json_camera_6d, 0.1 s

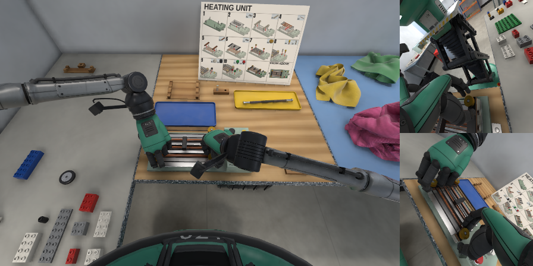R 39 74 555, 1 57 82, -43 -74 52, 38, tips 14 19 124, 24 72 125, 7 73 125, -10 41 61, -22 40 54. L -136 71 555, 0 57 82, -43 -74 51, 37, tips 15 -20 125, 24 -72 126, 6 -72 125, -10 -41 61, -22 -40 55. Base. Head 0 52. Camera 1362, 0 -57 -82
{"right": {"position": [0.039, 0.074, 0.555], "rotation": [-0.904, 0.356, -0.236, -0.427, -0.740, 0.520], "gripper": 0.038, "thumb": [0.014, 0.019, 0.124], "index": [0.024, 0.072, 0.125], "middle": [0.007, 0.073, 0.125], "ring": [-0.010, 0.041, 0.061], "little": [-0.022, 0.040, 0.054]}, "left": {"position": [-0.136, 0.071, 0.555], "rotation": [-0.903, 0.351, -0.249, -0.430, -0.743, 0.513], "gripper": 0.037, "thumb": [0.015, -0.020, 0.125], "index": [0.024, -0.072, 0.126], "middle": [0.006, -0.072, 0.125], "ring": [-0.010, -0.041, 0.061], "little": [-0.022, -0.040, 0.055]}, "base": [0.000, 0.000, 0.000], "head": [-0.001, 0.909]}

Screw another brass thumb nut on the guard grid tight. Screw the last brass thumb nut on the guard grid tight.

{"right": {"position": [0.038, 0.074, 0.554], "rotation": [-0.625, 0.641, -0.445, -0.780, -0.511, 0.360], "gripper": 0.038, "thumb": [0.015, 0.020, 0.124], "index": [0.024, 0.072, 0.125], "middle": [0.007, 0.073, 0.125], "ring": [-0.010, 0.041, 0.063], "little": [-0.021, 0.040, 0.058]}, "left": {"position": [-0.136, 0.071, 0.555], "rotation": [-0.624, 0.641, -0.447, -0.781, -0.512, 0.357], "gripper": 0.037, "thumb": [0.015, -0.020, 0.125], "index": [0.024, -0.073, 0.126], "middle": [0.006, -0.073, 0.125], "ring": [-0.010, -0.041, 0.063], "little": [-0.021, -0.038, 0.057]}, "base": [0.000, 0.000, 0.000], "head": [-0.001, 0.908]}
